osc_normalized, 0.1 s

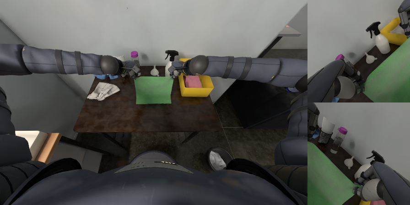R 576 -110 871, 14 13 -98, 96 24 17, 0, tips 15 39 125, 21 53 126, 3 49 126, -13 47 121, -28 49 109. L 576 110 873, 15 -12 -98, -95 24 -17, 0, tips 14 -39 126, 22 -53 127, 3 -52 127, -13 -47 122, -28 -49 109. Base. Head 0 57. Camera 120 0 1300, 54 0 -84, 0 -100 0

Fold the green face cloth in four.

[0.057, 0.000, -0.051, 0.000, 0.000, 0.000, 1.00, 0.000, 0.000, 0.000, 0.000, 0.000, 0.000, 0.000, 0.000, 0.000, 0.000, 0.000, 0.000, 0.000, 0.000, 0.000, 0.056, 0.000, -0.049, 0.000, 0.000, 0.000, 1.00, 0.000, 0.000, 0.000, 0.000, 0.000, 0.000, 0.000, 0.000, 0.000, 0.000, 0.000, 0.000, 0.000, 0.000, 0.000, 0.000, 0.000, 0.000, 0.000, 0.000]
